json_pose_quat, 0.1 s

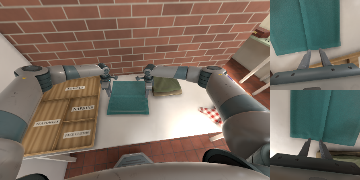R 630 -167 880, -5 1 -100, 99 -12 -5, 38. L 671 151 883, -6 1 -100, -99 12 6, 38. Base. Head -7 51. Camera 134 -9 1570, 63 -7 -78, -11 -99 0
{"right": {"position": [0.630, -0.167, 0.880], "rotation": [0.020, -0.748, -0.663, 0.016], "gripper": 0.038}, "left": {"position": [0.671, 0.151, 0.883], "rotation": [0.018, 0.664, -0.747, -0.022], "gripper": 0.038}, "base": [0.000, 0.000, 0.000], "head": [-0.114, 0.884]}

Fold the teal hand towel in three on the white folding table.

{"right": {"position": [0.629, -0.167, 0.881]}, "left": {"position": [0.669, 0.151, 0.884]}, "base": [0.010, 0.000, 0.001]}
